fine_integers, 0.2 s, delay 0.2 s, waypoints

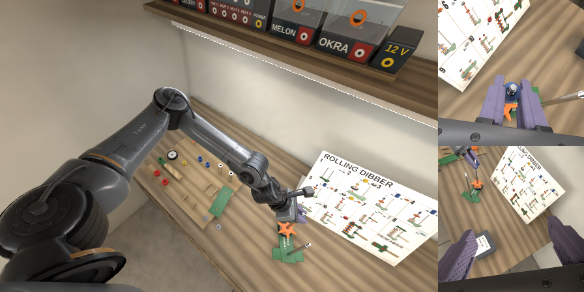R 542 -398 553, 30 66 -69, 94 -10 32, 94. L 537 75 202, 52 -48 -71, -68 -73 0, 20. Base. Camera 200 64 838, 32 52 -79, 85 -53 0
54224,-39768,55302,-18586,-19069,-10788,9400,53675,7504,20160,24803,-9796,10315,2006,0,0,0

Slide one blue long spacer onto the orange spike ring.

54266,-39853,55297,-18549,-19141,-10782,9400,53646,7489,9973,24800,-9787,10316,928,8,-12,0
